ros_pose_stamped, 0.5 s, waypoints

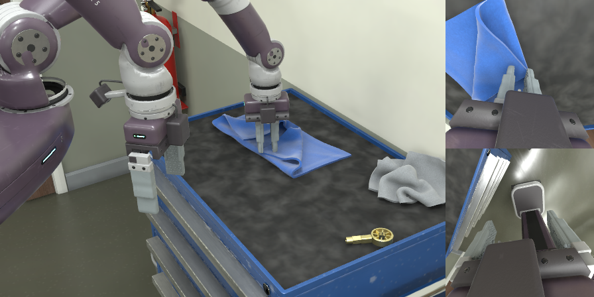R 344 64 225, 0 0 -100, 0 -100 0, 94. L 381 545 30, 0 -1 -100, -95 -32 0, 21. Camera 685 -619 708, -29 82 -49, 95 30 -6
right_pose: {position: {x: 0.3444, y: 0.0642, z: 0.2251}, orientation: {x: 1.000, y: 0.000, z: -0.001, w: 0.001}}
right_gripper: {position: 0.0940}
left_pose: {position: {x: 0.3810, y: 0.5451, z: 0.0297}, orientation: {x: 0.813, y: -0.583, z: 0.001, w: 0.003}}
left_gripper: {position: 0.0206}

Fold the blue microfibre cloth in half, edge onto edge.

right_pose: {position: {x: 0.3448, y: 0.0645, z: 0.2250}, orientation: {x: 1.000, y: 0.000, z: 0.000, w: 0.000}}
left_pose: {position: {x: 0.3791, y: 0.5445, z: 0.0197}, orientation: {x: 0.813, y: -0.583, z: 0.000, w: 0.003}}
